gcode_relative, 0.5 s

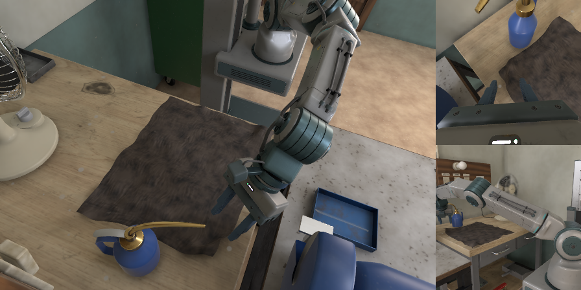R 140 -766 78, -31 -43 -85, -81 59 0, 49. Camera 162 -979 590, -16 59 -79, 93 36 8

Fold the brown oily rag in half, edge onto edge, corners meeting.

G91 G1 X5.0 Y-5.0 Z-0.1 A-0.5 B0.4 C0.0 S49.0
